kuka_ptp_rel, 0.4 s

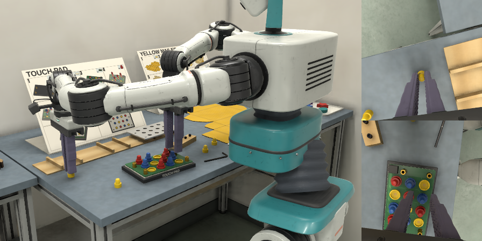R joints 100 -10 -97 93 -81 81 24, 312 125 896, 0 0 -100, -97 23 0, 34. L joints 80 56 -83 85 84 -88 -75, 512 361 850, 0 0 -100, 97 -23 0, 12. Torso joints 328. Base. Camera -446 1027 1354, 60 -74 -30, -78 -63 0

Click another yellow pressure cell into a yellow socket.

R: PTP_REL {A1 1.11, A2 11.84, A3 -0.36, A4 13.05, A5 -0.85, A6 -0.59, A7 1.13}
L: PTP_REL {A1 3.27, A2 1.27, A3 2.15, A4 3.81, A5 1.75, A6 -5.19, A7 2.39}
L: GRIP(0.0)
